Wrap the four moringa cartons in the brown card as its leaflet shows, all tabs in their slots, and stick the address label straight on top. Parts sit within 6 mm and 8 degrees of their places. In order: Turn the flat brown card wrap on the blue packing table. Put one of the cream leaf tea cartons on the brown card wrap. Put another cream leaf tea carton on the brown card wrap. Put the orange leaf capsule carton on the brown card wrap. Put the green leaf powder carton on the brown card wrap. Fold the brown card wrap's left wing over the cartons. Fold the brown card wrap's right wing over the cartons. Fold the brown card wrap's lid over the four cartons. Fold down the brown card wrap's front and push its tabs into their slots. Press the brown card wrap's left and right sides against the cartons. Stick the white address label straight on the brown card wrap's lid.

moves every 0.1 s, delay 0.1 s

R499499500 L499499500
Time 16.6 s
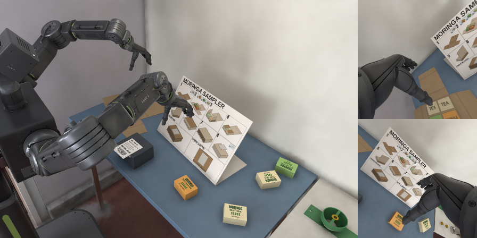C538 R504647443500600500578500563081t513490603i518589604m503589605r489590602l476588586e456600358 L463644531500600500422500437081t513510603i518411604m503410605r489410602l476412586e373615538

R499492500
R498481500
R498479500
R497485500
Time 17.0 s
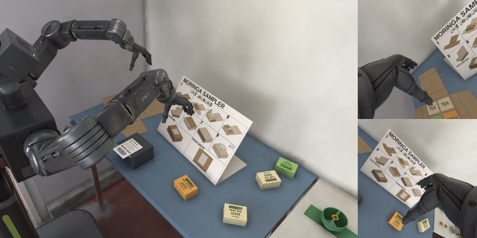C538 R504643443500600500578500563081t513490603i518589604m503589605r489590602l476588586e455599358 L463644531500600500422500437081t513510603i518411604m503410605r489410602l476412586e373615538

hold
hold
R499499499
hold
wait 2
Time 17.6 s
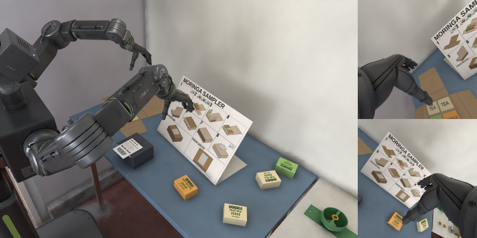C538 R504641443500600500578500563081t513490603i518589604m503589605r489590602l476588586e455599358 L463644531500600500422500437081t513510603i518411604m503410605r489410602l476412586e373615538

R498499500
L498500500
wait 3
B500499501
B501495508
R499499499 L499499499 B504487521
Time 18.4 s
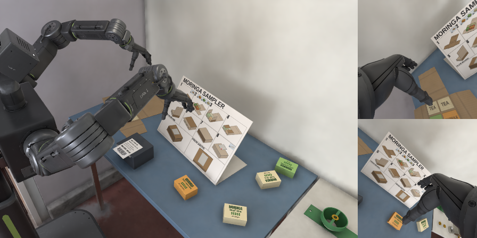C538 R504641443500600500578500563081t513490603i518589604m503589605r489590602l476588586e456599359 L463644532500600500422500437081t513510603i518411604m503410605r489410602l476412586e373615538

B507478535
B510470547
B512464557
B514459565
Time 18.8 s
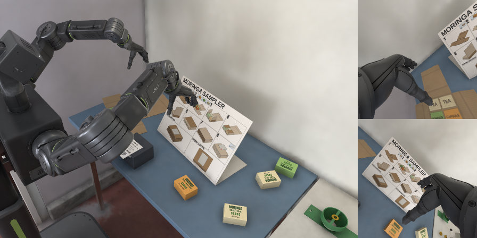C538 R510641453500600500570500572081t513490603i518589604m503589605r489590602l476588586e475599365 L459644537500600500430500428081t513510603i518411604m503410605r489410602l476412586e368615531

B515455570
B515454573
B516454573
B515456570
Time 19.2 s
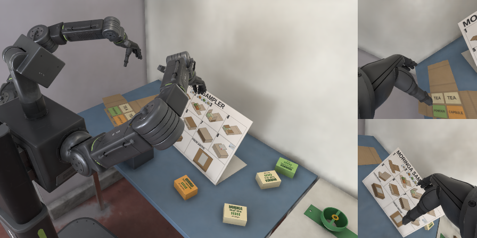C538 R518641473500600500552500585081t513490603i518589604m503589605r489590602l476588586e504599381 L451644544500600500447500415081t513510603i518411604m503410605r489410602l476412586e363615519

B514460564
B512466555
B509472544
B506479532
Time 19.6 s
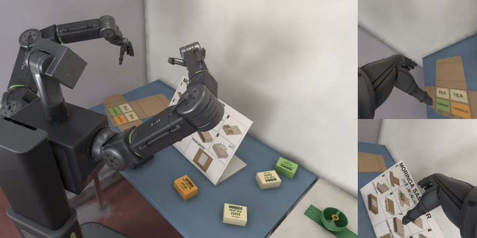C538 R522641493500600500536500593081t513490603i518589604m503589605r489590602l476588586e523599397 L443644549500600500464500407081t513510603i518411604m503410605r489410602l476412586e361615509

R497498498 B503488519
hold
hold
hold
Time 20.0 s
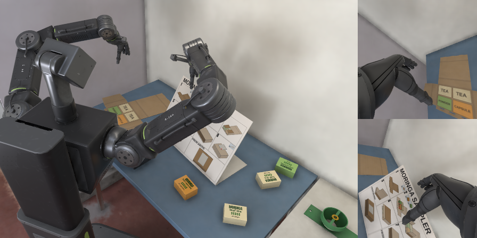C538 R522641497500600500531500595081t513490603i518589604m503589605r489590602l476588586e526599400 L440644550500600500469500405081t513510603i518411604m503410605r489410602l476412586e360615507

hold
hold
hold
hold
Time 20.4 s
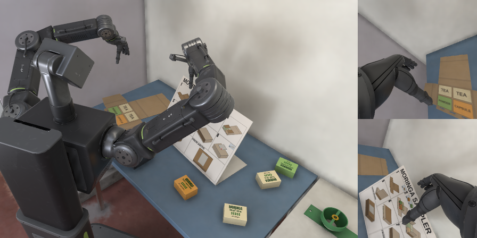C538 R522641497500600500531500595081t513490603i518589604m503589605r489590602l476588586e526599400 L440644550500600500468500405081t513510603i518411604m503410605r489410602l476412586e361615507

hold
R498511489506497505500t500501500i500499500r500498500l500499501 L493520508502504499500t500496501i500504501m500504500r500504500l500503502e490503500
R497524479511494509500t500509502i500495501m500497500r500495500l500497502 L487541518504508498500t500491502m500503500r500506500l500504502e480507499
R494534474515492513500t500501501i500498501m500498500r500498500l500499501 L483556524505512497500t500499500i500501500m500502500r500502500l500501501e473517502
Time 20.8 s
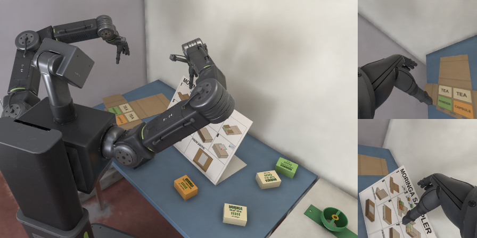C538 R522643496497600503530498595081t513491604i518588605m503589605r489589602l476587586e530605395 L439647552500600501466501406081t513508604i518413605m503412605r490412602l476414587e358616507

R491537475516492514500t500504501i500495501m500495500r500495500l500497502 L481559526506513496500t500497500i500504500m500505500r500504500l500503501e472527505
R486537481516491515500t500502500m500495500l500497502e531586472 L480560526506513496500t500498500i500505500r500504500l500501500e474534507
R479537488516491514500t500504500i500495500m500495500r500495500l500496502e518569477 L480561527506512496500m500505500e476537506
R470538496515490512500t500506501i500498500m500499500 L480561527506512496500t500483501i500508501m500504500l500501501e480538506
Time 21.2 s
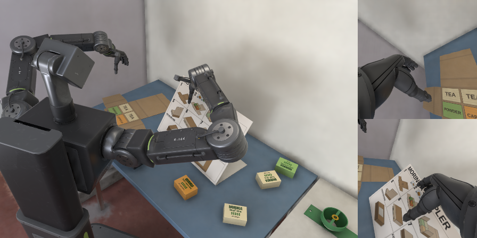C538 R519655488481596522523482596075t513496605i518582606m503584605r490583602l476583588e540631383 L434667561505600507453508412073t513504605i518419605m503417605r490418602l476417588e349626509

R463539502513490509500t500519501i500491501m500495500r500499500 L479562527506512496500t500499500i500500501m500501500l500502501e483538505
R456540510509490505500t500504500i500499500m500498500 L478562528507513496500i500498500l501503502e484538503
R451537519506491502500t500511500i500495500m500496500e517586545 L479563528507513496500i500497499l500501501e489538503
R449533527504493500500t500490499i500505499m500501500e510614566 L480563528507513496500e494538503
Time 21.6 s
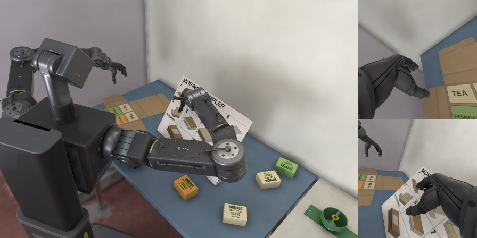C538 R506669491469589532513470595059t513507606i518577606m503580605r490581602l477580590e544645387 L428688571511599512441516421068t513500605i518420606m503419605r490418602l477419589e344638511

R449528533504495499500t500491499 L481561527507512496500e498535503
R446526535504495498500 L485544520505509497500
R443526534504494497500 L490523511
R443529532503493496500
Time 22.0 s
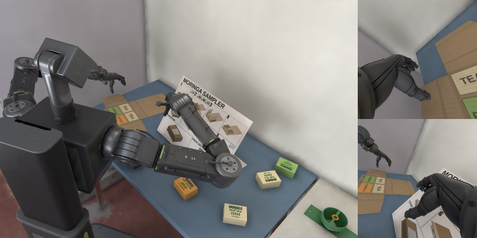C538 R489679503468588534506466594070t513499605i518581605m503581605r490581602l477580590e542678411 L424706580517597516432523430070t513502605i518420605m503419605r490418602l477419590e344647512

R444531530501493494500
R445533529497492490500
R445535527494492486500
R445537525491491483500e466504561
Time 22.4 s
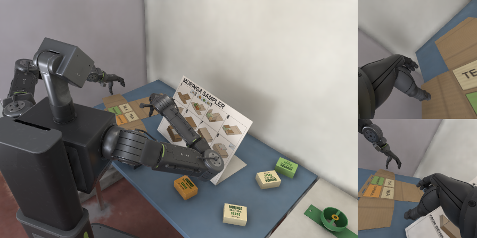C538 R471690514472591531495467594071t513498604i518581605m503581605r490581602l477580590e530691432 L423707580517597517432524431070t513502605i518420605m503419605r490418602l477419590e344648512

R446539522489490482500e470487561
R449539519489490481500e474473559
R453539516489491482500e473468555 L500499498
R468528511492493486500e479474539
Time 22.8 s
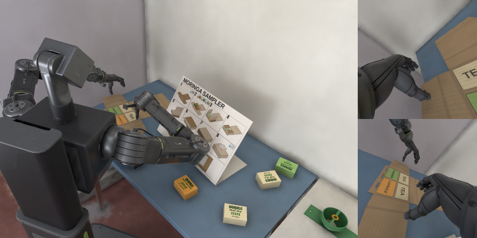C538 R453703523489598516479482596071t513498604i518581605m503581605r490581602l477580590e521685453 L423707581517597517432524431070t513502605i518420605m503419605r490418602l477419590e344648512

Re488485521
R497505501
hold
hold
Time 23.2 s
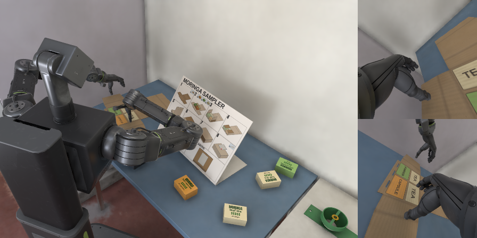C538 R447709525497599510473490596071t513498604i518581605m503581605r490581602l477580590e518681458 L423707580517597517432524431070t513502605i518420605m503419605r490418602l477419590e344648512

hold
hold
hold
R502500499 L501499497
hold
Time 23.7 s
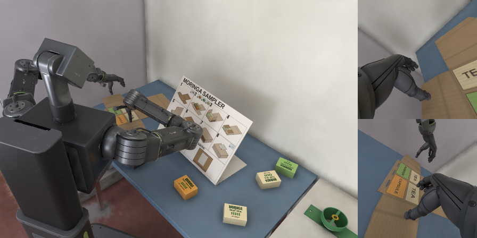C538 R447709525497599510473490596071t513498604i518581605m503581605r490581602l477580590e518681458 L423707580517597517432524431070t513502605i518420605m503419605r490418602l477419590e344648512

L501499497
hold
hold
hold
R500516497 L499515497
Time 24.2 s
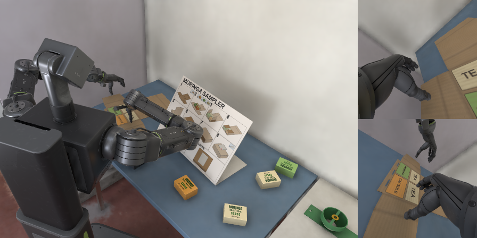C538 R448709525497599510473490596071t513498604i518581605m503581605r490581602l477580590e518681458 L423707580517597517432524431070t513502605i518420605m503419605r490418602l477419590e344648512

R499530496 L499529495
R499533496 L499533495
R499525497 L500525497
R500514498 L500514498
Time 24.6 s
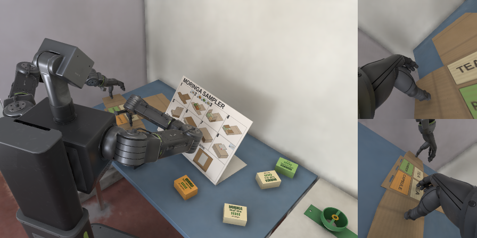C538 R447717524497599510473490596071t513498604i518581605m503581605r490581602l477580590e518686455 L422716579517597517432524431070t513502605i518420605m503419605r490418602l477419590e344653512

hold
L497504496
R501504499 L494504494
R502504499501499500500 L488504489500499500500
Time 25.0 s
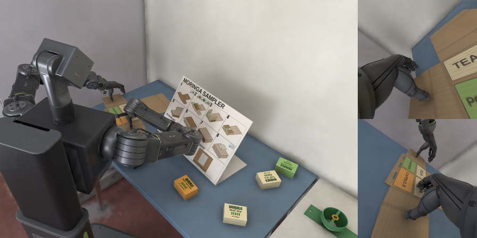C538 R447719524497600509473490596070t512499604i518581605m503581605r490581602l477580590e517686455 L422717578517597517432524431068t512499605i518420605m503419605r490418602l477419590e344653512

R502504497501498500500t501498500 L483504484t501505499
R503504497501498500500t500498500 L478504479t501509499
R503504496501497500500 L476503475501499500500t501511498
R504504496501497500500t499496500 L476503472t500513498
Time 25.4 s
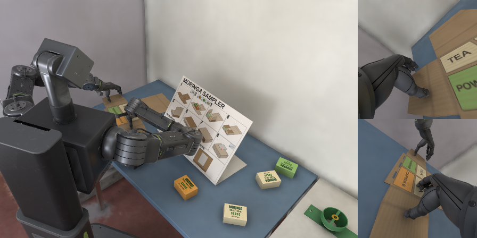C538 R448719523497600509472491595068t514501605i518581605m503581605r490581602l477580590e518686455 L416717574517597517432524430062t513494605i518420605m503419605r490418602l477419590e335655508

R504504496501497500500t498496499 L477503471500498500500t500513498e471505481
R504504496501497500500t498496499 L478503470t499513498e473503481
R504504496501497500500t497497499 L479503469t499514498e474503480
R504504496502496501500 L481504467500499499500e473503478
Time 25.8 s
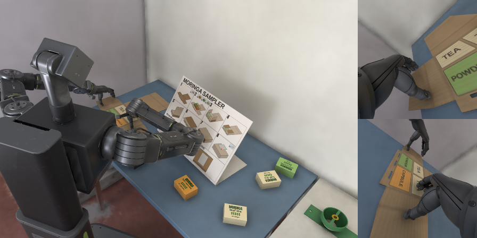C538 R449719522497600509468491594071t515497604i518581605m503581605r490581602l477580590e520685454 L409717564516597518434524429068t513500605i518420605m503419605r490418602l477419590e325655502

R504503496t496498500 L482504466t499511498e476506478
R504503496502497500500t496499500 L483504465500499500500e476505477
R504504497501497500500 L485504465500499500500e478506477
R504504497501496500500t496500500 L487503464e479504477
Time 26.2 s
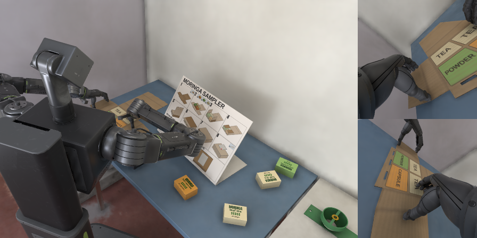C538 R449719521497600509465490593072t514496605i518581605m503581605r490581602l477580590e521685452 L402718554516597518434524428076t512508604i518420605m503419605r490418602l477419590e316657495

R505504497t495500499 L489502464500498499500t501502499e481502478
R505504496501497500500 L491502465t501500500
R505504497501497500500t494499499 L493502468t502499500
R504504497t493498499 L495502474t503499500
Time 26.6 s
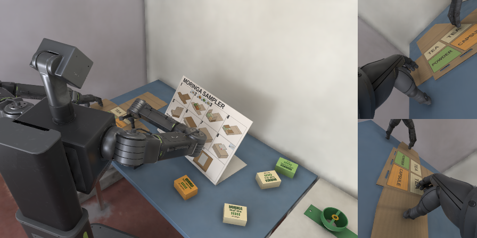C538 R450719520497600509462491592070t515499605i518581605m503581605r490581602l477580590e522684451 L398718542516597518436524427075t511507604i518420605m503419605r490418602l477419590e310657488

R504502498501498501500 L497500480t503499500
R503493498 L498492488500499500500t503500500
R502482499t494498499e505489502 L500481493t503500500
R501471499502499500500t499499500 L500471497
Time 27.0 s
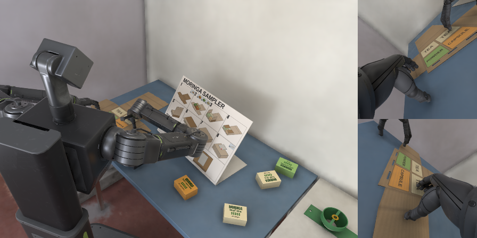C538 R451718520496600508461491591072t509497604i518581605m503581605r490581602l477580590e524683451 L397717536516597518436524427073t513505604i518420605m503419605r490418602l477419590e308656485

R500469498t503501501 L500469498t500498500
R500477498t504501501 L500477498t499498500
Rt504501501
hold
